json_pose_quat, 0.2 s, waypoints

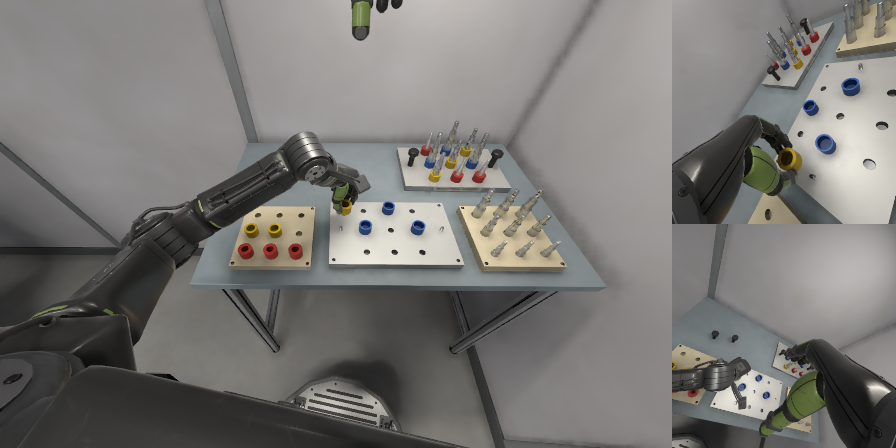R 425 42 495, 0 0 -100, 100 0 0, 96, tips 15 -12 123, 21 106 124, 4 106 125, -13 107 122, -28 104 102. L 529 72 100, 0 -1 -100, -91 41 0, 27, tips 15 -24 124, 24 -67 126, 6 -66 125, -10 -40 59, -21 -41 53. Base. Camera 99 15 550, 62 11 -77, 18 -98 0
{"right": {"position": [0.425, 0.042, 0.495], "rotation": [0.000, 0.707, 0.707, -0.001], "gripper": 0.096, "thumb": [0.015, -0.012, 0.123], "index": [0.021, 0.106, 0.124], "middle": [0.004, 0.106, 0.125], "ring": [-0.013, 0.107, 0.122], "little": [-0.028, 0.104, 0.102]}, "left": {"position": [0.529, 0.072, 0.100], "rotation": [0.003, 0.545, -0.838, 0.001], "gripper": 0.027, "thumb": [0.015, -0.024, 0.124], "index": [0.024, -0.067, 0.126], "middle": [0.006, -0.066, 0.125], "ring": [-0.010, -0.040, 0.059], "little": [-0.021, -0.041, 0.053]}, "base": [0.000, 0.000, 0.000]}

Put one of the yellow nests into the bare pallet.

{"right": {"position": [0.424, 0.042, 0.495]}, "left": {"position": [0.550, 0.024, 0.100], "rotation": [0.000, 0.534, -0.845, 0.003], "gripper": 0.013, "thumb": [0.017, -0.039, 0.121], "index": [0.023, -0.059, 0.124], "middle": [0.006, -0.060, 0.123], "ring": [-0.010, -0.041, 0.057], "little": [-0.021, -0.042, 0.051]}}
